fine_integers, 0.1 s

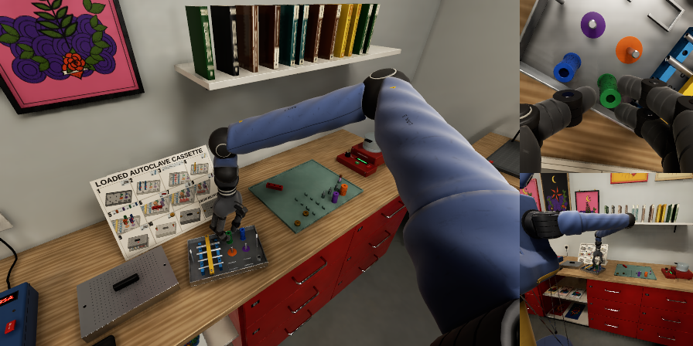R 715 -184 65, -3 5 -100, -37 93 6, 19, tips 0 -21 177, 15 20 179, -15 20 178. Base. Camera 138 -43 751, 73 -34 -59, -42 -91 0
71458,-18439,6451,5826,-30665,-871,1904,0,-2146,17651,1517,2032,17868,-1517,1986,17796,0,0,0

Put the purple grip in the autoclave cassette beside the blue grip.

71462,-19470,9008,5821,-30662,-868,1991,0,-2186,17650,1517,1968,17855,-1517,2042,17793,-1,-2,-3
